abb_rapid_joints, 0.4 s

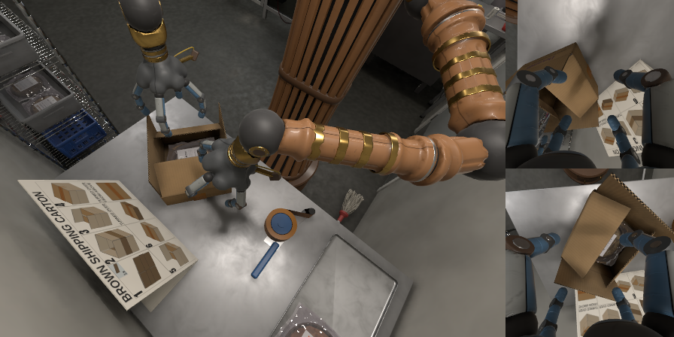R joints 57 80 -87 118 81 -90 28, 623 -220 1124, 9 10 -99, 83 54 13, 150, tips 0 -84 179, 84 1 179, 0 85 179, -85 0 179. L joints 36 85 -91 100 86 -70 -46, 724 26 1114, 12 -32 -94, 35 90 -26, 122, tips 0 72 179, 69 0 179, 0 -69 179, -69 0 179. Torso joints 453. Base. Camera 905 208 1700, -41 -18 -89, -56 82 9
T_ROB_R: MoveAbsJ [56.9,80.3,-86.7,118.3,81.5,-89.7,27.5], vmax, fine, tool0;
T_ROB_R: g_MoveTo 149.5;
T_ROB_R: Set_thumb [0.0,-84.5,179.0];
T_ROB_R: Set_index [84.1,0.6,178.7];
T_ROB_R: Set_middle [0.3,84.6,178.6];
T_ROB_R: Set_ring [-84.8,-0.1,178.8];
T_ROB_L: MoveAbsJ [35.9,84.6,-91.1,99.7,86.4,-69.7,-46.0], vmax, fine, tool0;
T_ROB_L: g_MoveTo 122.2;
T_ROB_L: Set_thumb [0.0,72.3,179.2];
T_ROB_L: Set_index [69.3,-0.2,178.9];
T_ROB_L: Set_middle [0.3,-69.5,178.9];
T_ROB_L: Set_ring [-68.9,-0.2,178.8];
Set_torso [452.8];
Set_base [0.0,0.0,0.0];

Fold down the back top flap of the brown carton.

T_ROB_R: MoveAbsJ [48.4,84.6,-87.9,105.5,84.7,-90.1,-11.7], vmax, fine, tool0;
T_ROB_R: g_MoveTo 149.3;
T_ROB_R: Set_index [84.4,-0.2,178.9];
T_ROB_R: Set_middle [0.3,84.3,178.6];
T_ROB_R: Set_ring [-85.0,-0.1,178.7];
T_ROB_L: MoveAbsJ [55.4,78.7,-97.6,123.1,62.8,-52.4,-60.6], vmax, fine, tool0;
T_ROB_L: g_MoveTo 104.0;
T_ROB_L: Set_thumb [0.0,66.6,178.2];
T_ROB_L: Set_index [58.4,-0.2,178.0];
T_ROB_L: Set_middle [0.3,-58.4,178.0];
T_ROB_L: Set_ring [-57.9,-0.2,177.8];
Set_torso [450.5];
Set_base [0.1,-0.3,0.0];
